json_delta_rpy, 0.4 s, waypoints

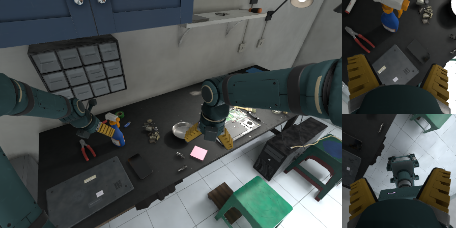R 465 -5 1125, 0 0 -100, 0 -100 0, 87. L 506 444 1024, 42 -1 -91, -1 -100 1, 87. Camera 93 21 1538, 75 19 -64, 25 -97 0

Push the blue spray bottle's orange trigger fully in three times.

{"right": {"position": {"x": -0.1, "y": -0.1, "z": -0.1}}, "left": {"position": {"x": 5.8, "y": 14.8, "z": -23.2}, "rotation": {"roll": 0.0, "pitch": -12.8, "yaw": -0.5}}}
